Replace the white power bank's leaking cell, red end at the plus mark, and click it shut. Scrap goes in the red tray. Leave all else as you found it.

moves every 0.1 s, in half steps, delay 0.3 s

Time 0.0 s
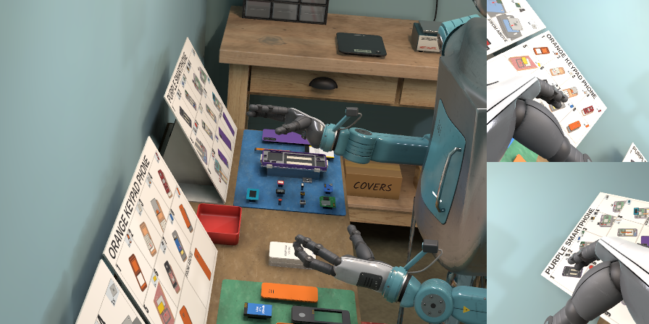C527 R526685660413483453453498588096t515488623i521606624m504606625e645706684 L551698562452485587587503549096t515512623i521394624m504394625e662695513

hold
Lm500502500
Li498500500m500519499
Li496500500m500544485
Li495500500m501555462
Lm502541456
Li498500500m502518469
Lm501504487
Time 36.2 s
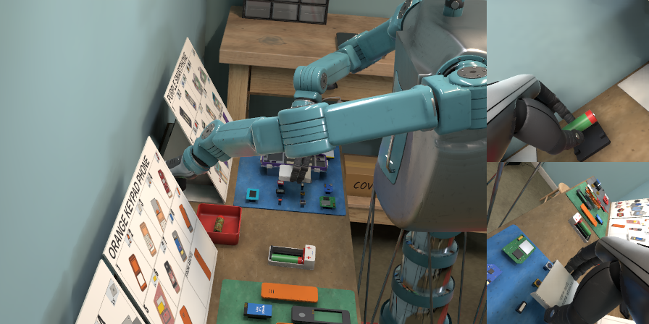C527 R548725676486599501492500400053t515513624i521581625m504581625e591677760 L472728638494599516600506497004t515466624i516438625m506455564e538651575

L532498494497460500500
L529500494499460498500
L526500494499462498500
L526500494499462498500
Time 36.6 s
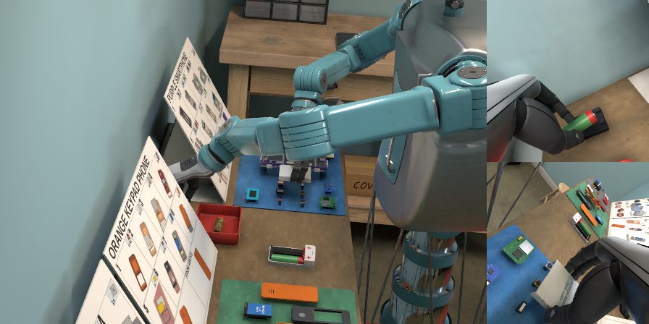C527 R548725676486599501492500400053t515513624i521581625m504581625e591677760 L480728635490599513597507524004t515466624i516438625m506455564e538652575

L527498495499462498500
L527500495497460500500
L527500495497460500500
L526500494499462498500
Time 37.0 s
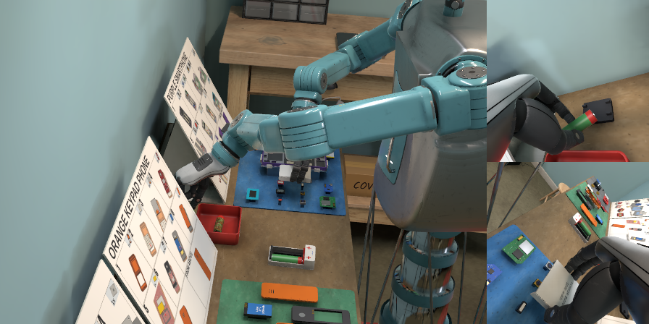C527 R548725676486599501492500400053t515513624i521581625m504581625e591677760 L485728634488599510588506548004t515466624i516438625m506455564e539654578

L526498494499462498500
L526500494499462498500
L525500495499460498500
L525500495499462498500
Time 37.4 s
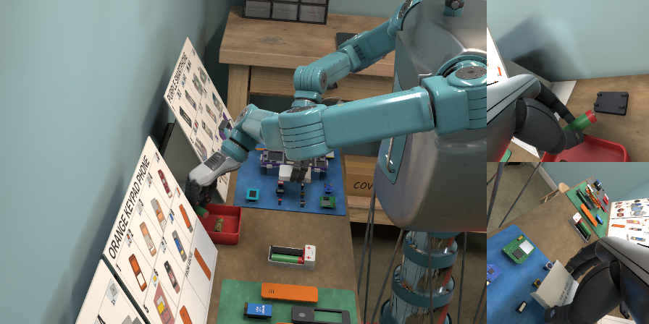C527 R548725676486599501492500400053t515513624i521581625m504581625e591677760 L490727632486599505570506571004t515466624i516438625m506455564e539656584

L526500494499462498500
L527500495499462498500
L526498494499460498500
L525500495500460500500e505504522
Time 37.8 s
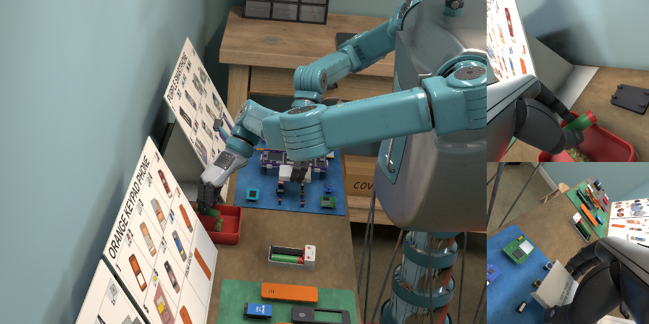C527 R548725676486599501492500400053t515513624i521581625m504581625e591677760 L497727630486599500543506590004t515466624i516438625m506455564e541659590

L525500495500462500500
L526498494499462498500
L526500494500462497500
L526500494500462497500
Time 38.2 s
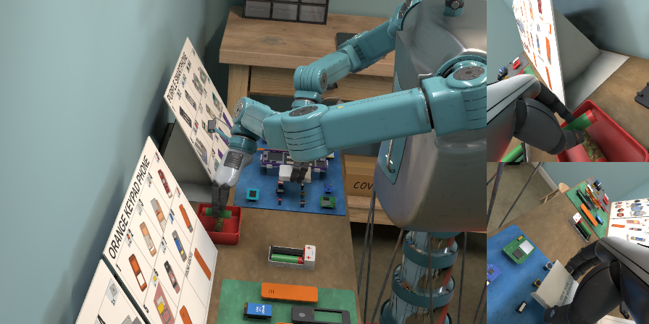C527 R548725676486599501492500400053t515513624i521581625m504581625e591677760 L502727629487599496518506598004t515466624i516438625m506455564e542661594

L526500494499460498500e502502512
L523500493500460500500e498492510
L523500493500462500500e497488505
L526500494500462497500e497490503
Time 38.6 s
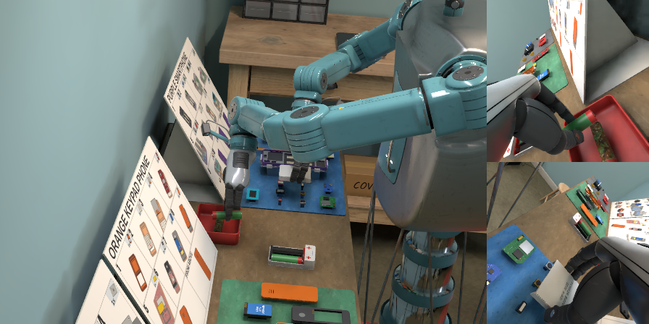C527 R548725676486599501492500400053t515513624i521581625m504581625e591677760 L508727627490599492486506599004t515466624i516438625m506455564e543662597

L526500494500462497500e496494498
L523498493502462499500e496496493
L523498491500460500500e498500488
Rm500483496 L525500492500460497500e500504487
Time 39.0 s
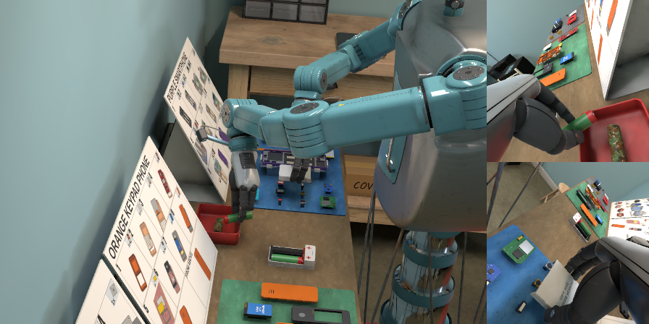C527 R548725676486599501492500400053t515513624i521581625m504581625e591677760 L513727626493599490462506592004t515466624i516438625m506455564e542661598

L526502494500462497500e500506482
L525500492502462499500e495498475
L525500492502462499500e492488472
L525498492502460499500e489482472
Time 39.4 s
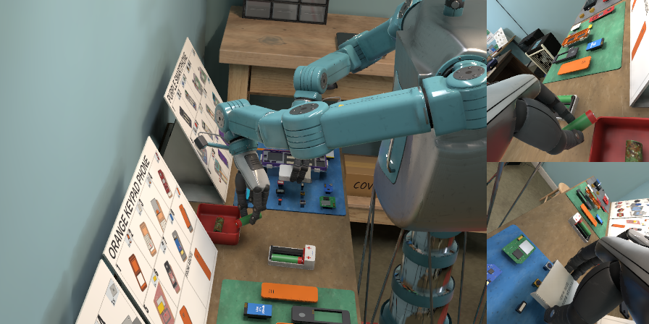C527 R548725676486599501492500400053t515513624i521581625m504581625e591677760 L519727624496599489436506577004t515466624i516438625m506455564e542661595

L525500492502460499500e490480469
L525500492502462499500e493486467
L525500492502462499500e499498462
L525500492502460499500e502504456
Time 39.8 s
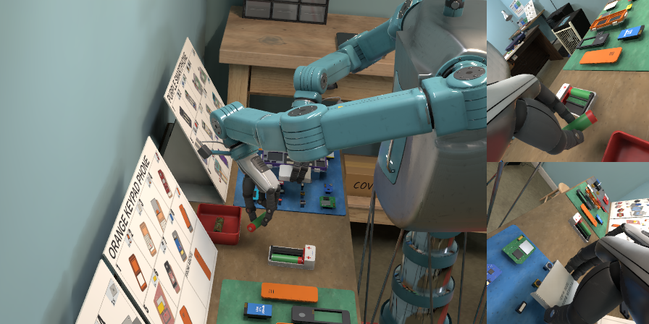C527 R548725676486599501492500400053t515513624i521581625m504581625e591677760 L524727623500599489417506555004t515466624i516438625m506455564e540659590

L525500492502460499500
L526500491502462499500
L526500491502462499500
L525500492502462499500
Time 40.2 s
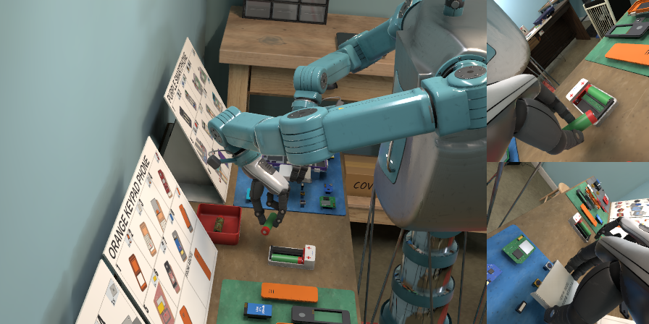C527 R548725676486599501492500400053t515513624i521581625m504581625e591677760 L530727621503599490404506529004t515466624i516438625m506455564e540657581

L525500492502460499500
L525502492502460499500
L526502491502462499500
L526500491500462500500e523514444
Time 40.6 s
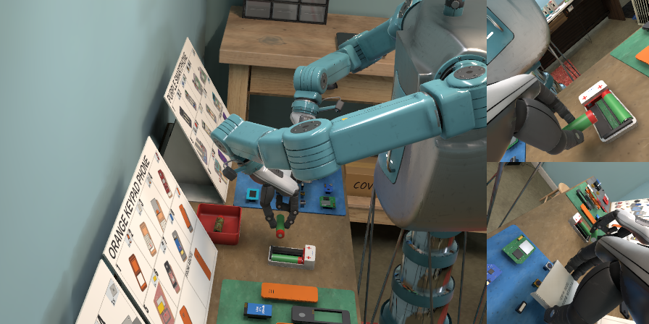C527 R548725676486599501492500400053t515513624i521581625m504581625e591677760 L536727619506600493400506497004t515466624i516438625m506455564e542659567

L523500491501462502500
L525502489503462500500
L526500491502460499500
L526502491502460499500
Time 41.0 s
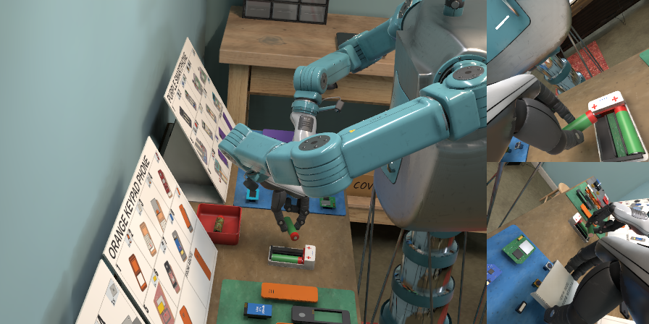C527 R548725676486599501492500400053t515513624i521581625m504581625e591677761 L542728617508600495405506468004t515466624i516438625m506455564e546661555

L525502489501462502500
L524502488501462502500
L524502488502462499500
L522504486502462499500
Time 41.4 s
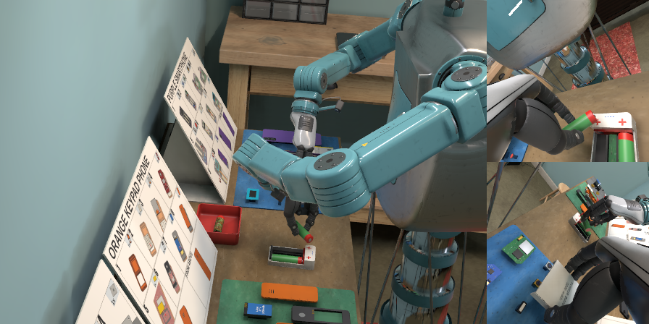C527 R548725676486599501492500400053t515513624i521581625m504581625e591677761 L547728615509600499419506442004t515466624i516438625m506455564e553662543

L518504484501462502500
L504504486501460502500
L488506489500460500500
L474506494500462500500
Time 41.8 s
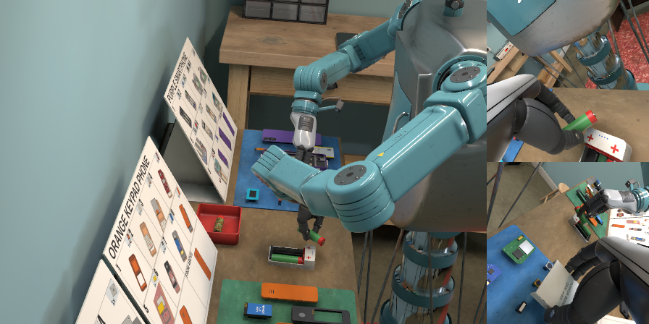C527 R548725676486599501492500400053t515513624i521581625m504581625e591677761 L552728613508600501436506423004t515466624i516438625m506455564e559662535

L466506497501462502500
L459504498501462502500
L455502499501466502500
L462502501501474502500
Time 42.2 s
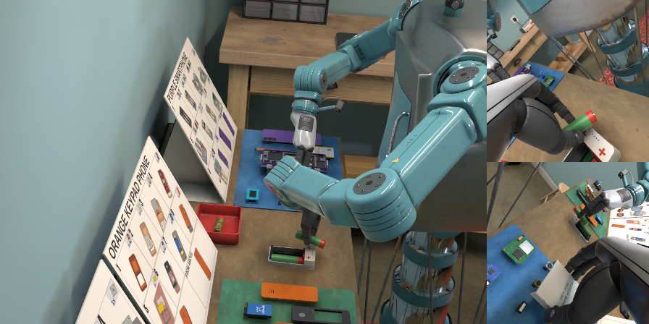C527 R548725676486599501492500400053t515513624i521581625m504581625e591677761 L549730611507600504464506407004t515466624i516438625m506455564e566661528

L474502501501482502500
L487502500500490500500
hold
hold
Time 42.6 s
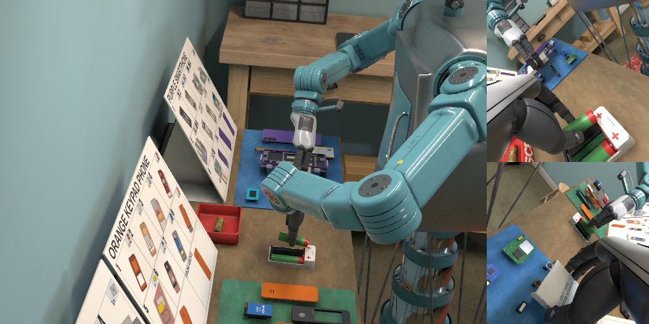C527 R548725676486599501492500400053t515513624i521581625m504581625e591677760 L541730611505600506485507401004t515466624i516438625m506455564e567661527

Rt502543486m501483495
L500500500
L498506501499500498500
L497512503499502496500
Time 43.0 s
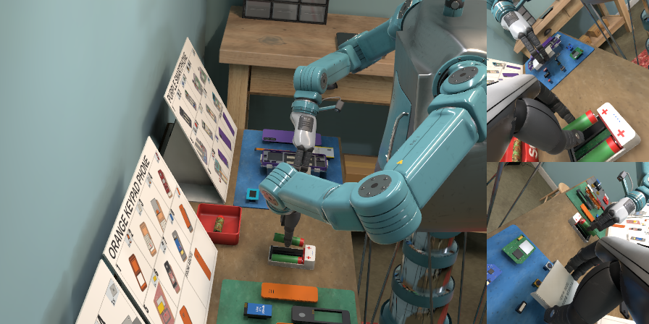C527 R548725676486599501492500400053t515513624i521581625m504581625e591677760 L539731611505600506489507401004t515466624i516438625m506455564e567661528

L498516504
L501516502
L504512499
L507506499
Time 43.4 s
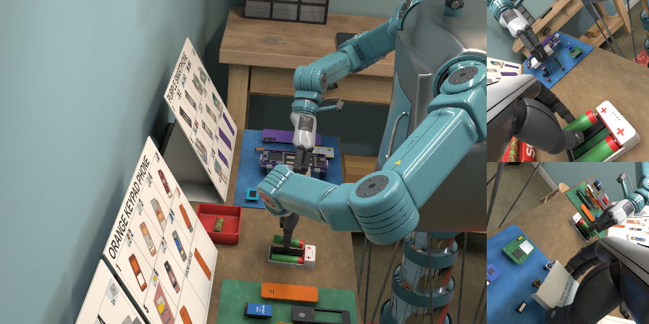C527 R548725676486599501492500400053t514512624i521580625m504581625e591677760 L539733611507600506488506401004t515466624i516438625m506455564e566662529

L506506500499500498500
L502512499499500496500
Rt505543487 L497514500498500486500
L493512501497500479500t500492498i501508498m500500499
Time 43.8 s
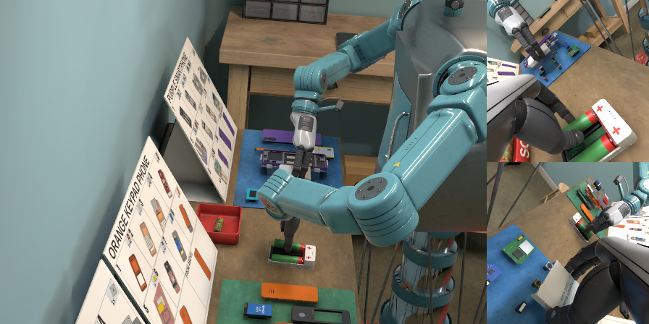C527 R548725676486599501492500400053t514512624i521580625m504581625e591677760 L540735611507600505488506401004t515466624i516438625m506455564e566663529

L494508502498500486500t500497499i500503499
Lt500501500i500499500m500500501
Lt500501500i500499500m500500501
Lt500502500i500498500
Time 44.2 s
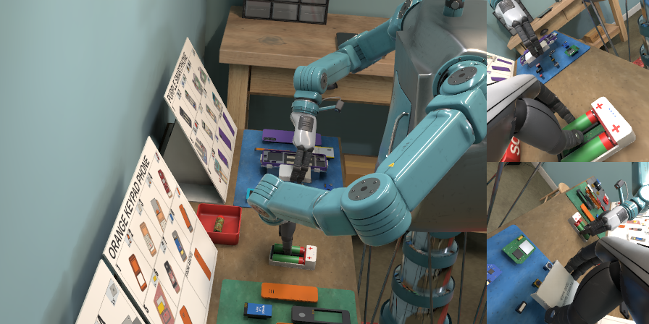C527 R548725676486599501492500400053t514512624i521580625m504581625e591677760 L539737611518598504489506401005t515466624i516438625m506455563e564665533

hold
R499500496 L502500499t500503500
R496500477 L502482499
R493500451498500501500 L503462497t500505501i500498500
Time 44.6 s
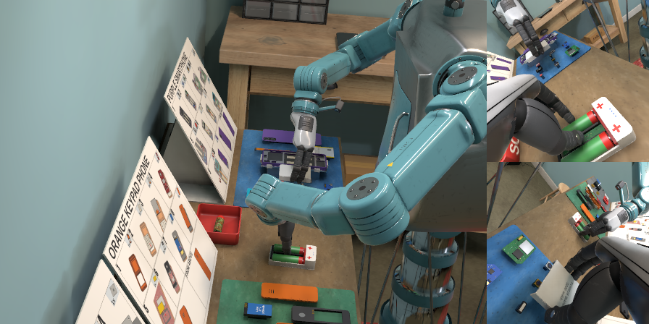C527 R548725676486599501492500400053t515512624i521580625m504581625e591677760 L539737611518598504489506401006t516467624i516436626m506455564e564665533

R490500424 L517458480t500510500i500492500m500502503
R486500404497502500500 L533462461502500499500t500514500i500487500m500502504
R484500392496502501500 L544460447t500517500i500484500m500500506
R484502392496500501500 L550456442t500513500i500488500m500500506
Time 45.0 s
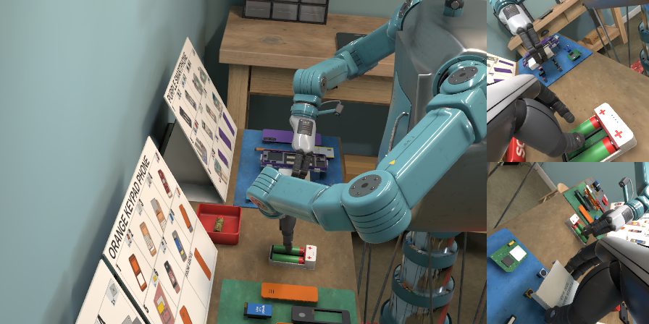C527 R547725669486599500492499400053t515512624i521580625m504581625e589681757 L540732611518598504489506401011t515471625i515434626m506455564e564663531

R484502392496500501500 L554456440t500508500m500499506
R484504392496500501500 L553456442499500498500m500500504
R484504392496502501500 L550462444
R484506392494502502500 L544468450
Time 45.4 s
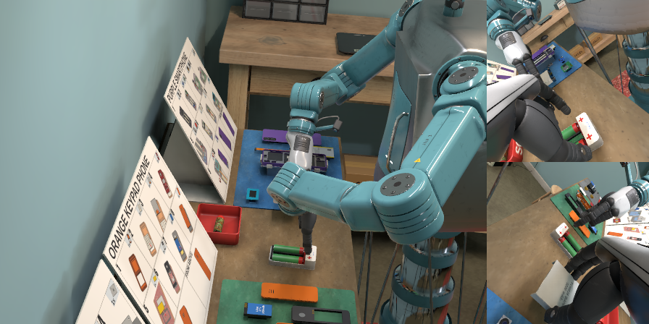C527 R543726643486599498491497400053t515512624i521580625m504581625e577693733 L551722598518598504489506401037t515489625i515417626m506457572e577654518

R485508397 L534480460
R485510405496500501500 L525490471
R487510427 L514496485
R491508450
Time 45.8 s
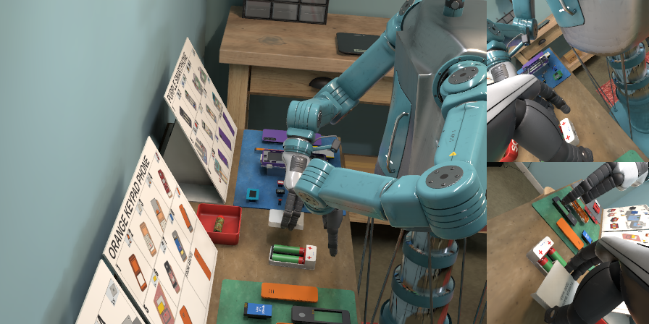C527 R540727623485599495491494401053t515512624i521580625m504581625e572695717 L560715588518598504490506401039t515491625i515416626m506457574e588647512

R498506476t505544487
hold
R500500500498500501500
R498500501
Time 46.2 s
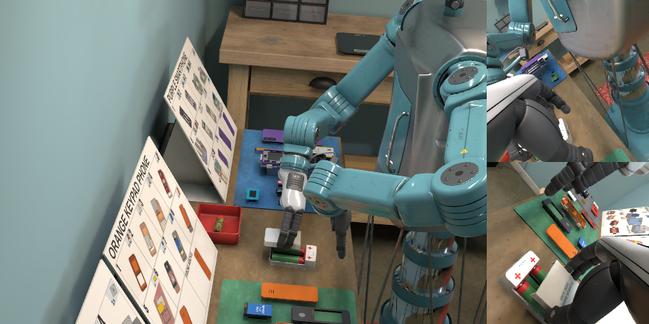C527 R537729608485599494491493401053t515512624i521580625m504581625e569695701 L562714585518598504489506401039t515491625i515416626m506457574e592644510

R501504502498500501500
R508516503493502501500
R512526505490502501500
R511528504493500501500 L500500500
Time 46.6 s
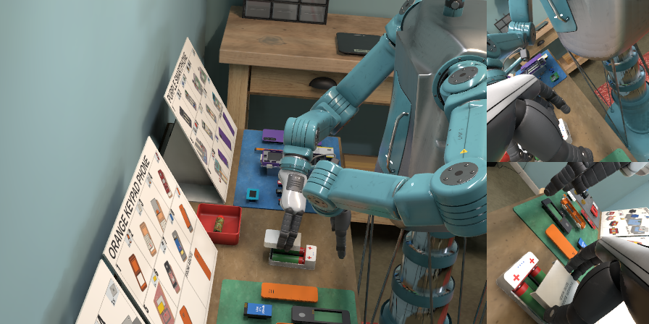C527 R537729608485599493491492401053t516512624i521580625m504581625e570695701 L562714585519598504489506401039t515491625i515416626m506457574e592645510

R506522500496500501500
R502512496
R500504494
R499500493
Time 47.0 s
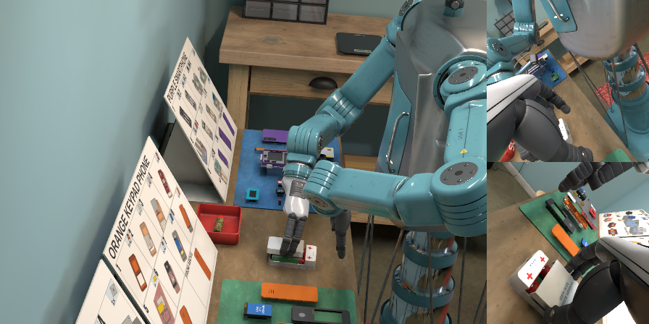C527 R540734608484598488490486401053t516512624i521580625m504581625e574698704 L562714585518598504489506401039t515491625i515416626m506457574e592645510

R499500493503500500500
R499502493514500498500
R500504494521500497500
R506504495517500499500
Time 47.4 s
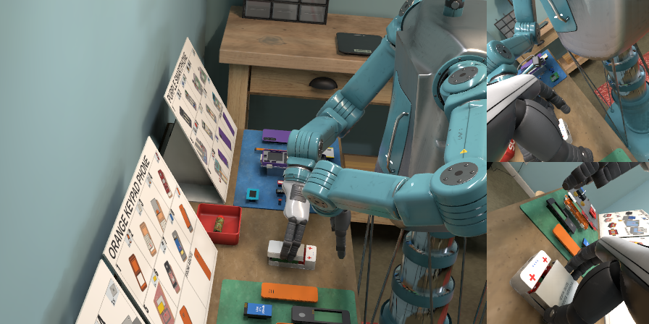C527 R540735607484598488490486401053t516512624i521580625m504581625e574698703 L562714585518598504489506401039t515491625i515416626m506457574e592645510

R509504498
R506506500
R501512502502500499500
R500518500
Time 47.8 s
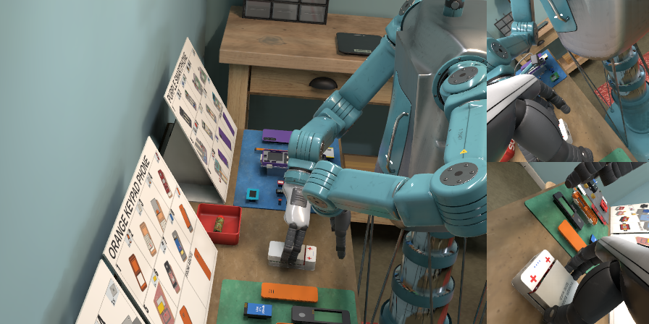C527 R540736606485599500490498401053t516512624i521580625m504581625e571696698 L562714585518598504489506401039t515491625i515416626m506457574e592645510

R500522500
R500522503
R501518504m500485497
R501510504
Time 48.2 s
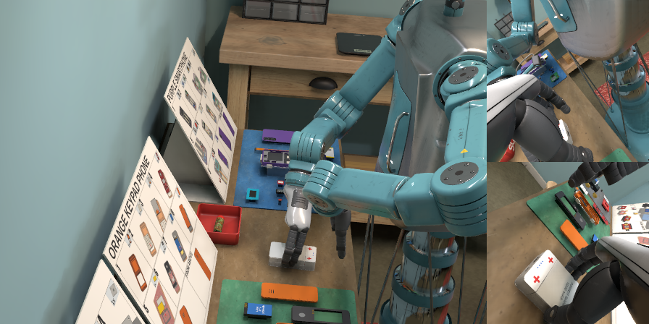C527 R541737606485599500490498401053t515512624i521580625m504580625e572696697 L562714585518598504489506401039t515491625i515416626m506457574e592644510

R501498504
R500490503
R498486501
R500486500
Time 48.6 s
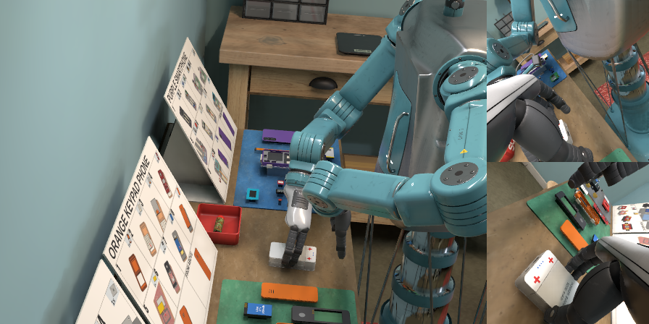C527 R541737606485599501490499401053t515512624i521580625m504581625e572696697 L562714585519598504489506401039t515491625i515416626m506457574e592645510

hold
hold
hold
R500508500
